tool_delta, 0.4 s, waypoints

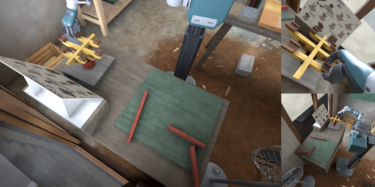R -393 644 759, -1 100 -1, -44 -1 -90, 29, tips 15 23 124, 24 68 125, 6 68 125, -10 43 56, -22 42 51. Base. Camera 1707, 0 88 47, 100 0 0

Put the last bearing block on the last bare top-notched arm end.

R501499501500500500499t500499500i500500500m500500500r500500500l500500500 B500500500
